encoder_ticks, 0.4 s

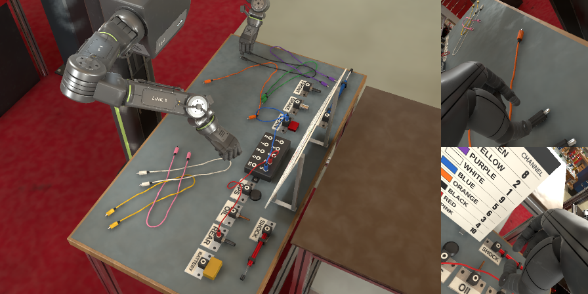R joints -36 119 18 121 59 -38 70, 491 -313 259, 0 0 -100, 100 0 0, 5, tips 15 26 91, 15 52 92, 5 37 62, -8 34 56, -18 32 50. L joints -50 68 14 111 102 -61 -98, 232 353 50, -1 0 -100, 7 100 0, 13, tips 13 -22 104, 13 -57 106, 5 -37 62, -9 -34 55, -18 -32 50. Torso joints 765. Base. Camera 902 -1080 1381, -31 54 -78, 89 46 -3
1635,3398,2248,3428,2722,1614,2842,5,15,26,91,15,52,92,5,37,62,-8,34,56,-18,32,50,1481,2819,2203,3313,3213,1357,929,13,13,-22,104,13,-57,106,5,-37,62,-9,-34,55,-18,-32,50,765,0,0,2048

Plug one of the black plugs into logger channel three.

1635,3398,2248,3428,2722,1615,2842,5,15,26,91,15,53,91,5,37,62,-9,34,55,-18,32,50,1492,2818,2184,3308,3205,1363,920,13,13,-22,104,13,-57,105,5,-37,63,-9,-34,55,-18,-32,51,765,0,0,2048
